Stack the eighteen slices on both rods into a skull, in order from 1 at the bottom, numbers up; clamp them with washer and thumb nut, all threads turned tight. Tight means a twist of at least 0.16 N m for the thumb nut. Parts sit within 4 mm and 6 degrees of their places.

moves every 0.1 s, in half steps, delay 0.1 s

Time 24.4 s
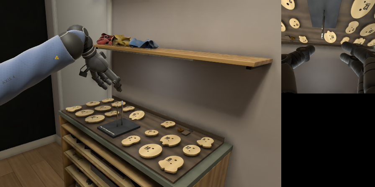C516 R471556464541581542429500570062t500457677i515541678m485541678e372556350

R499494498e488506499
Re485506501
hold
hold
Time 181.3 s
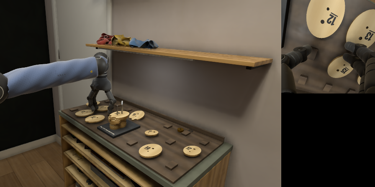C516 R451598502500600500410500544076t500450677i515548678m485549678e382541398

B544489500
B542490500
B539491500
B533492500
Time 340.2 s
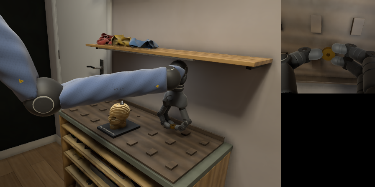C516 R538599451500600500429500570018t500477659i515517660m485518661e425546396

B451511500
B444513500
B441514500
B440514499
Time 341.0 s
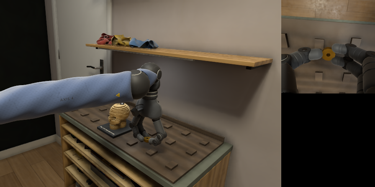C516 R507598417500600500429500570018t500477659i515517660m485518661e395546363

B485504499
hold
hold
hold
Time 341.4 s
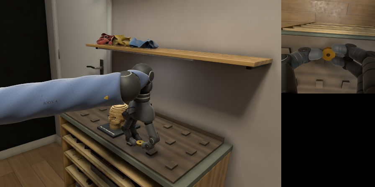C516 R502598412500600500429500571018t500477659i515517660m485517660e390545357

hold
hold
hold
hold
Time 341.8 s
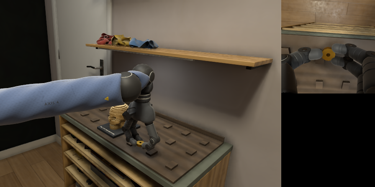C516 R502598412500600500429500571018t500477659i515517660m485517660e389546357

hold
hold
R494482512
R490466525
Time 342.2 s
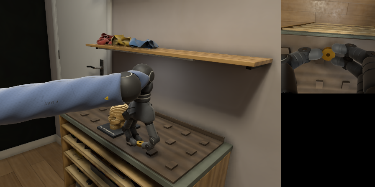C516 R502598412500600500429500571018t500477659i515517660m485517660e389546357

R485450543
R481440553
R478430566
R479424572
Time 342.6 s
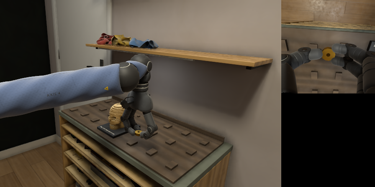C516 R500589420500600500429500571018t500477659i515517660m485517660e389544364

R477424573
R477426573
R473438577
R467452580
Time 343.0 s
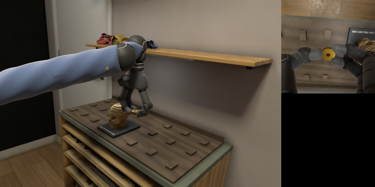C516 R496574436500600500429500571018t500477659i515517660m485517660e389538375

R461470581
R459486577
R460494574
R461500567t500505498
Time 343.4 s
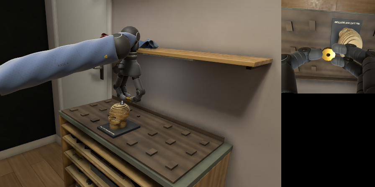C516 R490568451500600499429500571018t500477659i515517660m485517660e388534383

R467502556
R474502543t500506497i500496498m500495497
R483506526m500494497
R491510509
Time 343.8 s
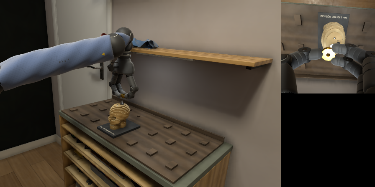C516 R482569466500600499429501571018t500477659i515517660m485517660e388532387

R496506500
Rt500506498
hold
hold
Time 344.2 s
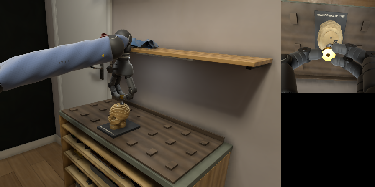C516 R481571467500600500429500571017t500477659i515517660m485517660e387532387

hold
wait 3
R497498499
R495500503
R494502505
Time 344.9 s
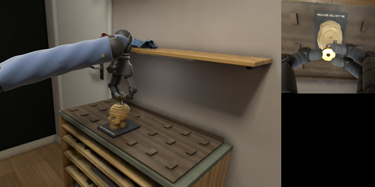C516 R481571467500600500429500571017t500477659i515517660m485517660e387532386

R493502503
R496502500
R497504499
R497506499
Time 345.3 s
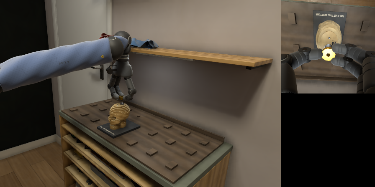C516 R481573468500600500429500571017t500477659i515517660m485517660e387532386

R497506499
R497506499
R497506499
R497504499
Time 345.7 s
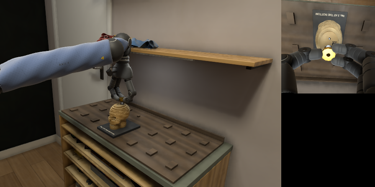C516 R481575468500600500429500571017t500477659i515517660m485517660e387533386

hold
hold
R496496497500504500500
R496496497500508500500
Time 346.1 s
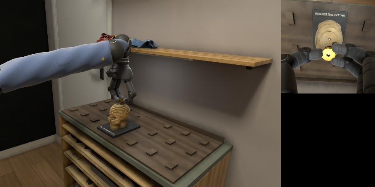C516 R481576468500600500429500571017t500477659i515517660m485517660e388533385

R496496497502516499500
R497496499502530499500
R497498499501564502500
R497498499501600502500
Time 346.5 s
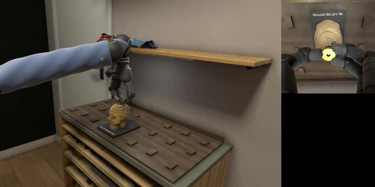C516 R481576468500600500439500579017t500478659i515517660m485517660e387534384

R497498499503616501500
R497496499502618499500
R499496498501618502500
R499498498501618502500
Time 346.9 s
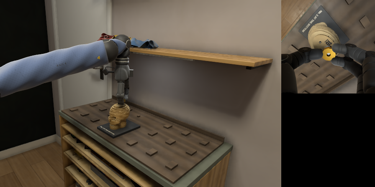C516 R481576468500600500503500600017t500478659i515517660m485518660e389535380

R499498498503618501500
R500498496502616499500
R500498496503618501500
R500498496501618502500
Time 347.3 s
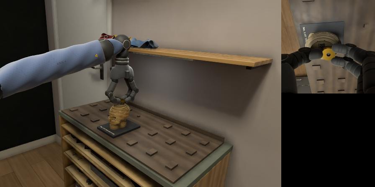C516 R481576469500600500585500552017t500478659i515517660m485517660e392535377

R500500496501618502500
R502500495501618502500
R501500493503618501500
R501500493502618499500
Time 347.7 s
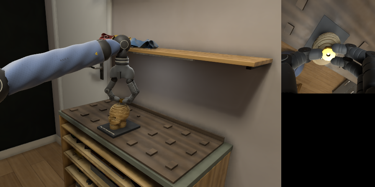C516 R481576469500600500595500467017t500477659i515516660m485516659e397532376

R501500493500616500500m500497499
R500500491501616502500
R500500491501618502500
R498502492501610502500
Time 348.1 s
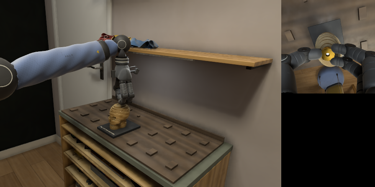C516 R481576469500600500536500407017t500476659i515516659m485516659e403528377

R499502494501570502500
R499500494
hold
hold
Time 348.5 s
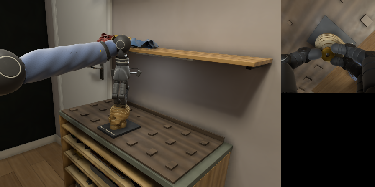C516 R481576469500600501483501402017t500476659i515515659m485516659e408524378

R496496497500500500500
hold
R496496497
hold
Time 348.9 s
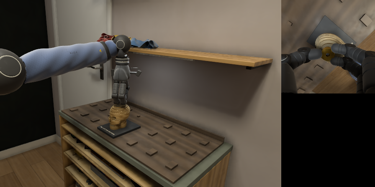C516 R481576469500600500482500402017t500476659i515515659m485516659e408524378

R495496498500500500500
hold
hold
hold
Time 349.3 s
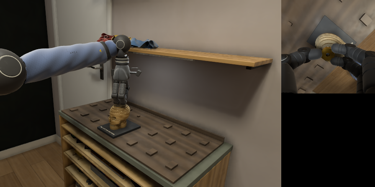C516 R481576469500600500481500402017t500476659i515516660m485516659e408524378

R496498497500478500500t500505497i500498499m500498499e480510509
R497502495498454501500t500501500i500499500m500499500
R497502495497424499500t500499500i500501500m500501500
R496500497499398498500t500498500i500503500m500503500
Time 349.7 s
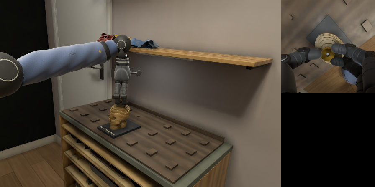C516 R481576469499600500503500400018t500475659i515516659m485516659e406526377

R496500497499384498500t500497500i500504500m500504500
R496498500499380498500t500496500i500506500m500506500
R496496500499380498500t500497500i500507501m500507501
R496496500500382500500t500499499i500506500m500506501
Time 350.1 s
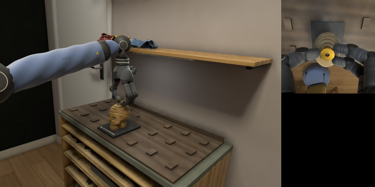C516 R481577468500600499576500435027t500471659i515521660m485520659e400531376

R496496502500384500500t500502499i500504500
R496496502499384498500
R497496499499384498500
R497496499499386498500
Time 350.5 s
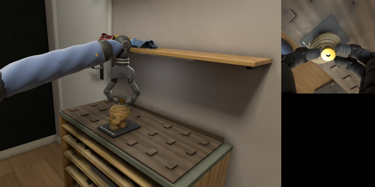C516 R481577468500600499599500516031t500472658i515525660m485525660e395534376

R497496499499398498500
R496498500500410500500
R496496500500410500500
R497494499499400498500
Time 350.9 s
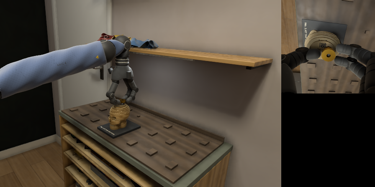C516 R481577468500600500561500579030t500473658i515526660m485525660e391536378

R497496499499390498500
R498496501499386498500
R498496501499386498500
R497494499497386499500
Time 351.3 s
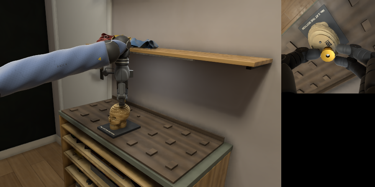C516 R481577468500600500494500600030t500473658i515526660m485525660e388535381

R497494499497386499500
R497496499499386498500
R497498499499386498500
R497494499497384499500
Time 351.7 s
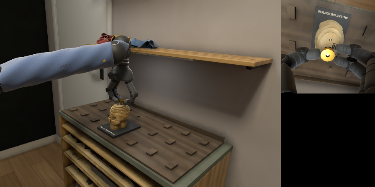C516 R481577468501600500420500561030t500473658i515526660m485525660e387532386

R497494499497384499500
R496494500497386499500
R496496500497386499500
R497494499497386499500
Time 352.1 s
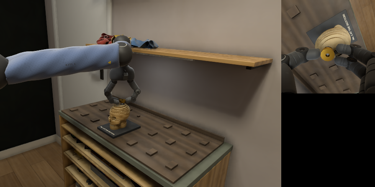C516 R481577468500600500405501468030t500473658i515526660m485525660e389527393

R498494496497404499500
R497494499498448501500
hold
R497494499500500500500
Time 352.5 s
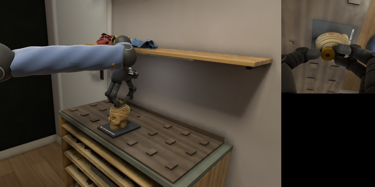C516 R481577468500600500436500423030t500473658i515526660m485525660e390521399

hold
hold
R497494499500504500500t500506500i500495500m500495500
R497494499500508500500e516506482
R497494499500516500500m500495500e512512474
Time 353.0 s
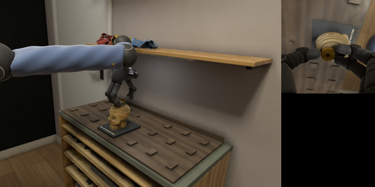C516 R481577468500600500435500424029t500473658i515525660m485525660e390521399

R496496497500530500500t500499500i500495500m500495500
R496496497502564499500i500499500m500495500
R496496497502596499500i500501500m500495500
R496496497502612499500t500501499i500499500m500500499
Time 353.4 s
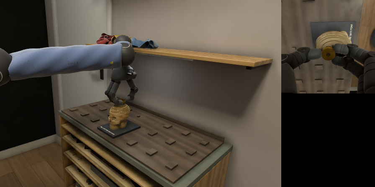C516 R481577468499600500423499436022t500475659i515520660m485519660e389525395

R497498499503614501500t500504498i500497499m500499499
R497498499503614501500t500506497i500495498m500497498
R497498499503614501500t500507497i500495498m500496498
R496496500502614499500
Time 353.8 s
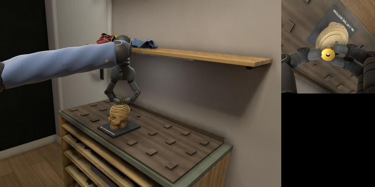C516 R481577468499600500403499524020t500476658i515519660m485518660e388530388

R496496500500614500500t500506498i500495498m500495498
R496496500503614501500
R496496500503614501500
R496496500502612499500
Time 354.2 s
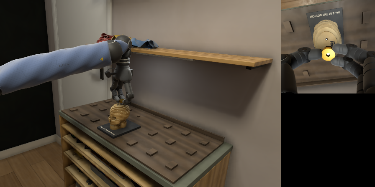C516 R481577468499600500455500589018t500477658i515518659m485517659e388534383

R497496499500612500500
R497496499503614501500
R497496499503614501500
R497496499500614500500
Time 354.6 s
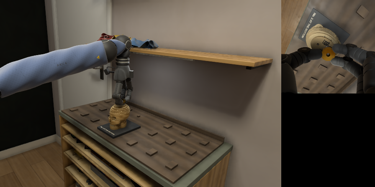C516 R481577468500600500537500593018t500477658i515518659m485517659e390535379

R497496499500614500500
R497496499503614501500
R496496497503614501500
R498496496501612502500
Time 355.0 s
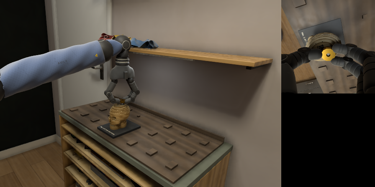C516 R481577468500600500590500543018t500477658i515518659m485517659e394535376

R498496496500612500500
R498496496500614500500
R498496496503614501500
R498496496503614501500
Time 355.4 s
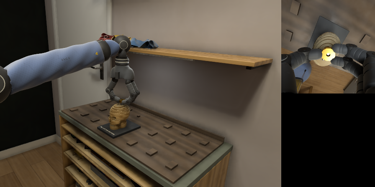C516 R481577469500600500587500451018t500477658i515518659m485516659e399531376

R497496495501614502500
R499496494501614502500
R499496494501614502500
R499496494500614500500
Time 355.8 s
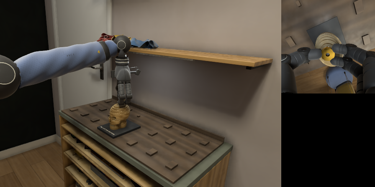C516 R481577469500600500530500405018t500476659i515517659m485516659e405527377

R499496494500606500500
R499496494501566502500
hold
R497496495500502500500
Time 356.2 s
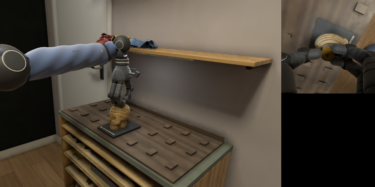C516 R481577469500600500451500413018t500476659i515516659m485515659e411521378

hold
R495496498500500500500
hold
hold
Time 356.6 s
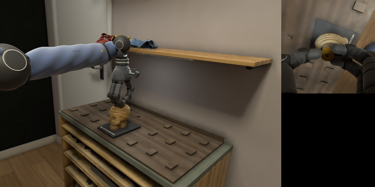C516 R481577469500600500449500414018t500476659i515516659m485515659e411521378

hold
R495496498500500500500
hold
hold
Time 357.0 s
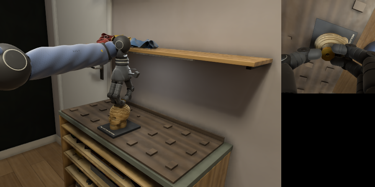C516 R481577469500600500448500414018t500476659i515516659m485515659e411521379

hold
R495494498500494500500i500498499m500498499
R496494497500478500500t500503499i500499500m500499500e480510509
R499496494500456500500t500499500i500500499m500501500
R497496495498424501500t500498500i500501500m500501500
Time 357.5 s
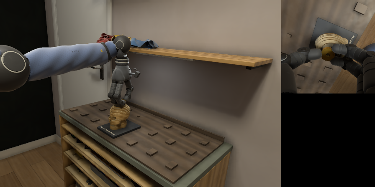C516 R481576469500600500457500410018t500476659i515517659m485516659e410522378

R496496497497398499500t500497500i500503500m500503500
R496496500499384498500t500497500i500505501m500504500
R496496500499380498500t500497500i500507501m500508500
R498494501499380498500i500506501
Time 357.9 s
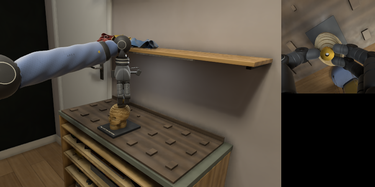C516 R481576468500600499529499404026t500471659i515520659m485519659e405527377

R496496502500382500500t500501500
R496496502500384500500t500502500m500502501
R496496500499384498500
R496496500501384497500i500501500
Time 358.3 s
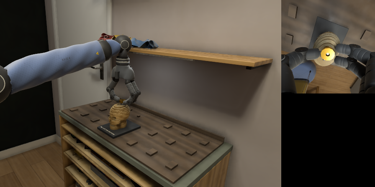C516 R481577468499600499592500461031t500472659i515525660m485525660e398532376

R498494501501386497500
R497496499499386498500
R496496500499386498500
R497498499499386498500
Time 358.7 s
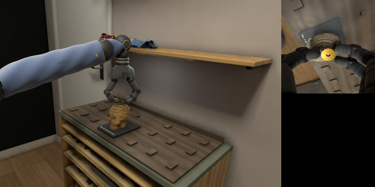C516 R481576468500600499589500545031t500472659i515525660m485525660e393535377

R497496499499386498500
R496496500499384498500
R497494499497386499500
R498496501497386499500
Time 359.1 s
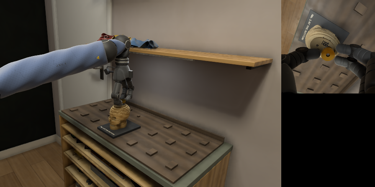C516 R481577468501600500524500597031t500472659i515525660m485525660e389536379

R498496501499386498500
R496496500500386500500
R497494499497386499500
R497494499497384499500
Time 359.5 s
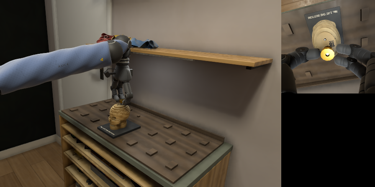C516 R481577468500600500442500582031t500472659i515525660m485525660e388534384

R497496499497384499500
R497494499499386498500
R497496499499386498500
R497494499497386499500
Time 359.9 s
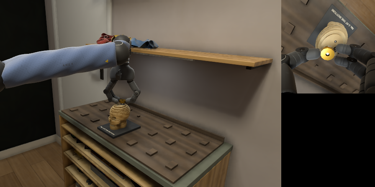C516 R481577468501600500400501509031t500472659i515525660m485525660e388530390

R496494500497386499500
R496496500497386499500
R497496499497394499500
R499494498498432501500
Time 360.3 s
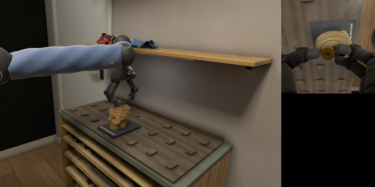C516 R481577468500600500421501438031t500472659i515525660m485525660e389523397

hold
hold
hold
R495494498499504498500t500505500i500496501m500496500e514506482
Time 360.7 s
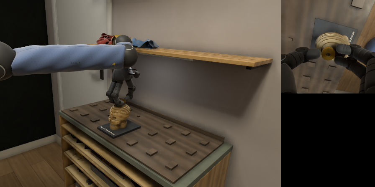C516 R481577468499600500443500418031t500472659i515525660m485525660e390520400

R495494498500508500500t500506500i500495501m500495500e512510479
R496496497502518499500i500495500m500495500e511512477
R497496499502532499500t500499499i500494499m500495499
R496496497500564500500i500494500m500495500
